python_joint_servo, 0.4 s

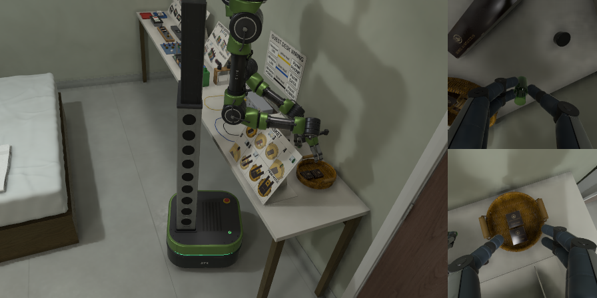R joints 12 -7 98 43 -83 62, 498 -219 173, 42 0 -91, 8 -100 4, 62, tips 0 -40 146, 12 39 147, -12 39 147. L joints -36 10 62 -44 -72 -61, 501 14 65, 22 -11 -97, 45 89 0, 14, tips 0 16 145, 12 -15 147, -12 -16 146. Torso joints 843. Base. Camera -122 -1501 1208, 10 78 -62, 99 -7 8
right.servo_j([0.205, -0.121, 1.716, 0.755, -1.450, 1.085])
right.gripper.move(0.062)
right.move_thumb(0.000, -0.040, 0.146)
right.move_index(0.012, 0.039, 0.147)
right.move_middle(-0.012, 0.039, 0.147)
left.servo_j([-0.628, 0.181, 1.076, -0.776, -1.260, -1.067])
left.gripper.move(0.014)
left.move_thumb(0.000, 0.016, 0.145)
left.move_index(0.012, -0.015, 0.147)
left.move_middle(-0.012, -0.016, 0.146)
torso.move(0.843)
base.move(0.000, 0.000, 0.000)

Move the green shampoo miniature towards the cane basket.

left.servo_j([-0.714, 0.274, 0.836, -0.794, -1.210, -0.900])
left.gripper.move(0.000)
left.move_thumb(0.000, 0.009, 0.143)
left.move_index(0.012, -0.009, 0.145)
left.move_middle(-0.012, -0.011, 0.145)
